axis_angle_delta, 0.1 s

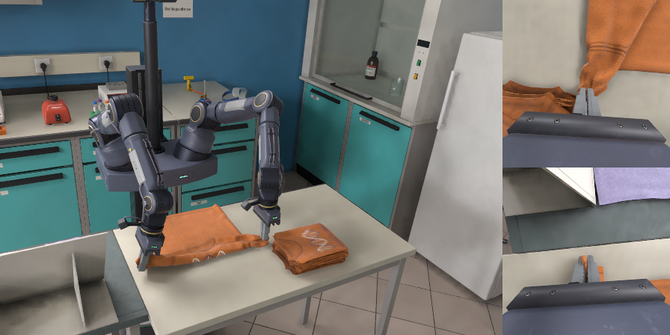R 592 -220 37, 0 -26 -97, -100 0 0, 4. L 593 212 38, 0 0 -100, -100 0 0, 3. Base. Camera 1667 -455 898, -79 44 -43, 46 89 6

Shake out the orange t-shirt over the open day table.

right position: 0.8 0.0 -1.3; rotation: 0.08 -0.97 0.25 0.2; gripper: 0.6
left position: 0.9 0.1 -1.5; rotation: 0.22 -0.94 0.25 0.2; gripper: 0.2
base: 0.0 0.0 0.0
